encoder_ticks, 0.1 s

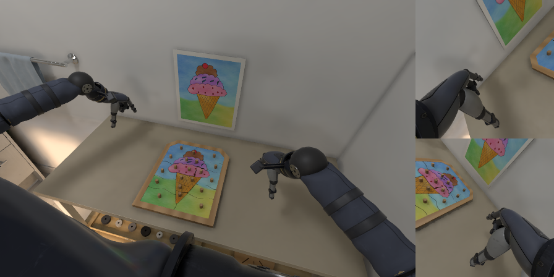R joints 19 60 -31 119 47 -62 24, 484 -271 131, 0 0 -100, 94 33 0, 72, tips 15 -12 123, 15 105 124, 7 43 74, -10 40 66, -21 39 60. L joints 50 50 -53 84 58 -56 13, 637 309 131, 0 0 -100, -97 26 0, 72, tips 15 12 123, 15 -106 124, 7 -44 74, -10 -40 66, -21 -39 59. Torso joints 757. Base. Camera 62 -170 656, 71 16 -68, 25 -97 4
2269,2734,1699,3406,2585,1340,2322,72,15,-12,123,15,105,124,7,43,74,-10,40,66,-21,39,60,2622,2615,1447,3002,2702,1416,2193,72,15,12,123,15,-106,124,7,-44,74,-10,-40,66,-21,-39,59,757,0,0,2048

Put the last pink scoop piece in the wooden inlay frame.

done
